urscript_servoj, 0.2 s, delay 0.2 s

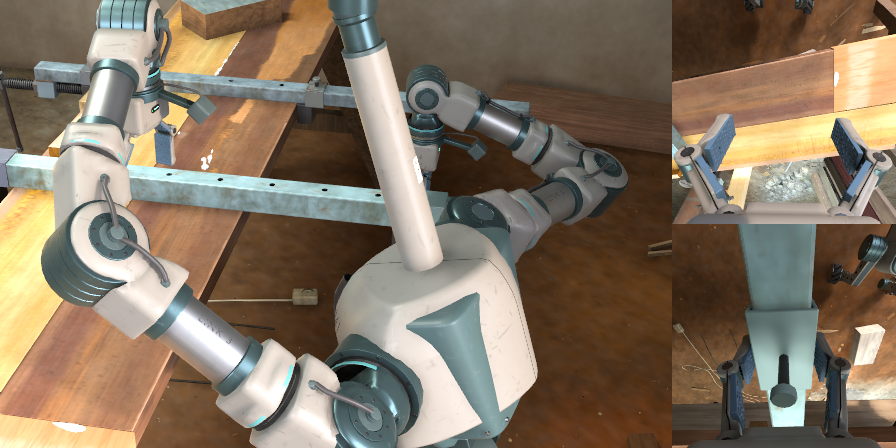R joints -51 64 98 134 102 -116 7, 246 -491 839, 1 0 -100, -22 98 0, 55. L joints 147 16 -81 78 -54 115 -107, 451 38 1107, 0 0 -100, 0 100 0, 96. Torso joints 135. Base. Camera -283 1113 1825, 34 -78 -52, -92 -40 1
servoj([-0.8865, 1.1113, 1.7037, 2.3333, 1.7778, -2.0172, 0.1150]) # right
rq_move(110) # right
servoj([2.5683, 0.2868, -1.4105, 1.3546, -0.9437, 2.0084, -1.8734]) # left
rq_move(0) # left
set_torso([0.135])
set_base([0.000, 0.000, 0.0000])

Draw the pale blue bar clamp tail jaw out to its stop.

servoj([-0.9275, 1.0427, 1.7503, 2.3493, 1.7889, -2.0203, 0.0608]) # right
rq_move(126) # right
servoj([2.5712, 0.2869, -1.4171, 1.3544, -0.9405, 2.0047, -1.8762]) # left
set_base([0.000, 0.000, 0.0003])
